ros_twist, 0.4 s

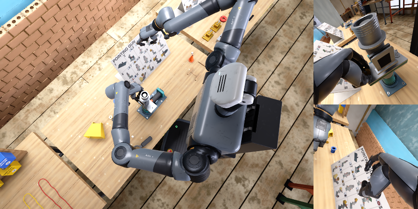R 470 -371 334, 0 0 -100, 94 34 1, 16, tips 17 24 108, 26 68 109, 6 44 75, -13 40 66. L 449 -97 181, -15 8 -99, 47 88 0, 16, tips 17 -31 123, 25 -64 124, 6 -63 124, -13 -41 59. Base. Camera 229 252 1302, 8 -28 -96, -96 -28 0

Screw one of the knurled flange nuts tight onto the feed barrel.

right_twist: {linear: {x: 0.000, y: 0.000, z: 0.000}, angular: {x: 0.00, y: 0.00, z: 0.00}}
right_gripper: {position: 0.016}
right_thumb: {thumb_x: 0.000, thumb_y: 0.000, thumb_z: 0.000}
right_index: {index_x: 0.000, index_y: 0.000, index_z: 0.000}
right_middle: {middle_x: 0.000, middle_y: 0.000, middle_z: 0.000}
right_ring: {ring_x: 0.000, ring_y: 0.000, ring_z: 0.000}
left_twist: {linear: {x: 0.000, y: -0.001, z: 0.000}, angular: {x: 0.00, y: 0.02, z: -1.50}}
left_gripper: {position: 0.001}
left_thumb: {thumb_x: -0.002, thumb_y: 0.012, thumb_z: 0.003}
left_index: {index_x: 0.000, index_y: -0.007, index_z: 0.001}
left_middle: {middle_x: 0.000, middle_y: -0.007, middle_z: 0.002}
left_ring: {ring_x: 0.000, ring_y: -0.002, ring_z: -0.002}
cmd_vel: {linear: {x: 0.000, y: 0.000}, angular: {z: 0.000}}
